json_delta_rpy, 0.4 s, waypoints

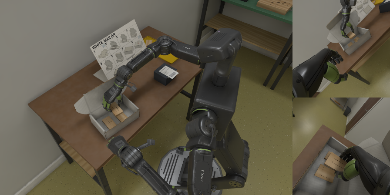R 526 92 971, -1 -1 -100, 52 86 -1, 44, tips 15 17 124, 21 77 125, 4 77 125, -12 77 121, -28 74 109. L 355 350 1040, 14 -10 -98, -81 57 -17, 46, tips 15 -16 124, 21 -77 125, 4 -77 125, -13 -78 121, -27 -79 109. Base. Camera 66 769 1984, 24 -61 -76, -93 -36 0

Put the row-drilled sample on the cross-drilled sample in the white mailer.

{"right": {"position": {"x": 24.8, "y": 44.8, "z": -63.3}, "rotation": {"roll": 0.1, "pitch": -0.5, "yaw": 0.2}, "grip": 0.31, "thumb": {"thumb_x": 1.4, "thumb_y": 28.0, "thumb_z": -7.0}, "index": {"index_x": -1.2, "index_y": -16.4, "index_z": -3.2}, "middle": {"middle_x": -0.2, "middle_y": -8.2, "middle_z": -1.3}, "ring": {"ring_x": -0.2, "ring_y": -4.3, "ring_z": 0.3}, "little": {"little_x": 0.0, "little_y": -0.2, "little_z": 0.0}}, "left": {"position": {"x": 0.1, "y": 0.4, "z": 0.2}, "rotation": {"roll": 0.0, "pitch": -0.1, "yaw": 0.0}, "thumb": {"thumb_x": 0.1, "thumb_y": 0.2, "thumb_z": 0.0}, "index": {"index_x": 0.0, "index_y": -0.2, "index_z": 0.0}, "ring": {"ring_x": 0.0, "ring_y": -0.2, "ring_z": 0.0}, "little": {"little_x": -0.1, "little_y": -0.1, "little_z": 0.0}}, "base": {"forward": 0.3, "left": -0.7, "turn_left": 0.0}}
